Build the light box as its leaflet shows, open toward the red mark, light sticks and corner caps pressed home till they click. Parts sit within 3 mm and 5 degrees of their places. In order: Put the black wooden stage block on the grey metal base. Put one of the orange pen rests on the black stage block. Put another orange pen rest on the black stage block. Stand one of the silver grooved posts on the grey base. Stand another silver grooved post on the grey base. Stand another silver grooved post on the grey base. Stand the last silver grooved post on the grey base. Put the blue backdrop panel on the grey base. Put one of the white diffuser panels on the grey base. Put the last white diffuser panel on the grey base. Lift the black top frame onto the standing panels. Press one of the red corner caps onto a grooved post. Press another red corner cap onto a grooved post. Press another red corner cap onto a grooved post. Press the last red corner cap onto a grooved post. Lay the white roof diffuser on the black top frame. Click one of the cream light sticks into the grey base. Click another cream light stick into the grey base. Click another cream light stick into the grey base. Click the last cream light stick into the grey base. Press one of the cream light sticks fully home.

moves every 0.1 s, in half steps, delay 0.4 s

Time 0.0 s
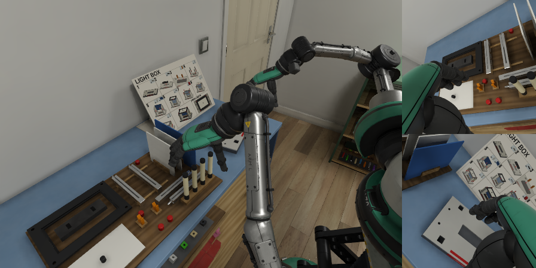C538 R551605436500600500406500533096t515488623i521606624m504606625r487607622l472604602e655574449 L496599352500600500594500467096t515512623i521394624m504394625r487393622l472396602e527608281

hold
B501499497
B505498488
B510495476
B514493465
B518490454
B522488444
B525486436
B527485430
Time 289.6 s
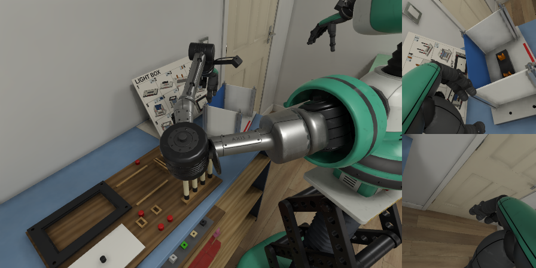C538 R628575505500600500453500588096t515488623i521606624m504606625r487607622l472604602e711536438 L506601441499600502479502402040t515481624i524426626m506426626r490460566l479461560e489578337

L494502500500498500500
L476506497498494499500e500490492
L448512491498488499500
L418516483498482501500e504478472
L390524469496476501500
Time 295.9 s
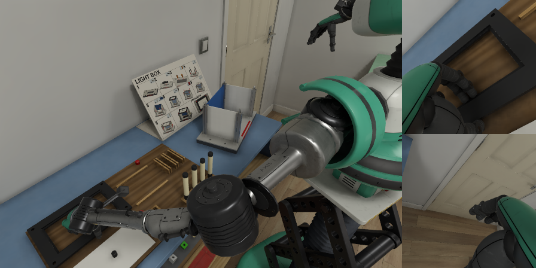C538 R627575505500600500453500588096t515488623i521606624m504606625r487607622l472604602e711537439 L415662345500600500575500434032t515477624i524431626m506431625r490460566l479461559e505580303

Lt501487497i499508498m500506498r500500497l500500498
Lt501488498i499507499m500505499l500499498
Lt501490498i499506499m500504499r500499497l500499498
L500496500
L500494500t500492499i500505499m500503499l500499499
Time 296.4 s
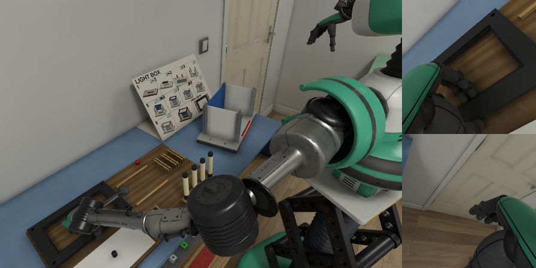C538 R627575505500600500453500588096t515488623i521606624m504606625r487607622l472604602e711537439 L415662345500600500575500434030t515477624i524432626m506431625r490460561l479461555e505580303

L500492500t500493499r500499499
L500490500i500504499r500498500
L500488500t500494499m500502499l500500501
L500490500t500495499r500500501
L500492500r500501502l501501502
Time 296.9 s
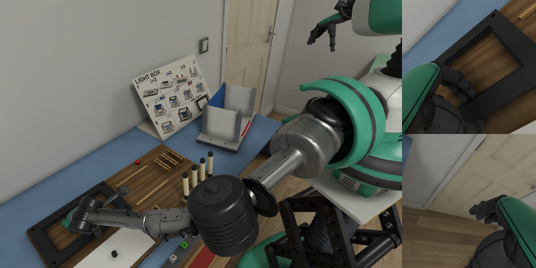C538 R627575505500600500453500588096t515488623i521606624m504606625r487607622l472604602e711537439 L415661345500600500575500434031t515477624i524431626m506431625r490459557l478459552e505580302

L500494500
Lt501493499
Lt501492499i499504499m500502500l500499500
Lt501492498r499499499l500499499
Li499505499m500503500
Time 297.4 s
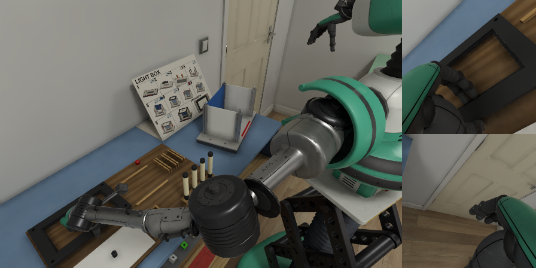C538 R627575505500600500453500588096t515488623i521606624m504606625r487607622l472604602e711537439 L415659345500600500575500434031t515478625i524432626m506431625r490458558l478459553e505579302

Lt500493499
Lt500494499m500502499
L502500501i500504499
L502504501m500501500
L500506500t501495499i500503499r500501501l500501501
L500508500
L500508500r500501501
L498508499t500493499r500500501l501500501
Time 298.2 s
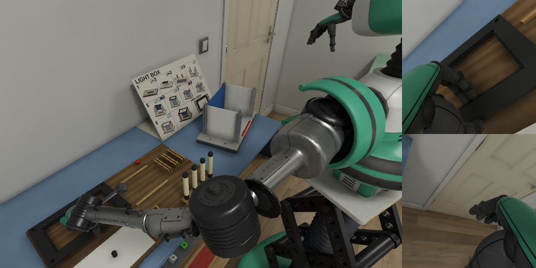C538 R627575505500600500453500588096t515488623i521606624m504606625r487607622l472604602e711537439 L415659345500600500575500434030t515477624i523432625m506432625r490458558l478459553e505579302

hold
L500502500
L500504500r500500499l500500499
hold
hold
